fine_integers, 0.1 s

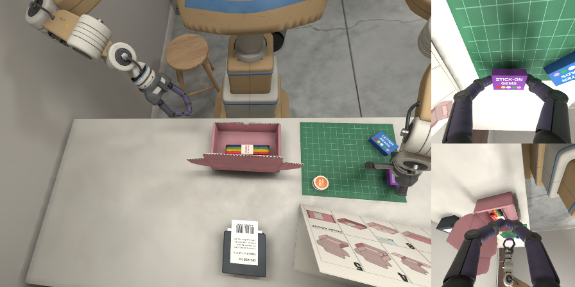R 343 -187 970, 19 52 -83, -94 35 1, 0, tips 0 -4 146, 0 7 147. L 499 443 838, 6 31 -95, -100 4 -5, 54, tips 0 46 146, 0 -24 147. Base. Camera 659 20 1573, -33 -16 -93, -8 99 -15
34273,-18668,97012,-14906,21565,4620,0,0,-386,14555,0,709,14683,49863,44271,83757,-19902,20630,2678,5376,0,4596,14586,0,-2440,14652,0,0,0

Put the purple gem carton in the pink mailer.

34235,-18687,97021,-14898,21559,4619,0,0,695,13999,0,-1168,13758,49405,42228,85746,-18833,21528,2482,3901,0,3027,14476,0,-480,13946,-1,4,2
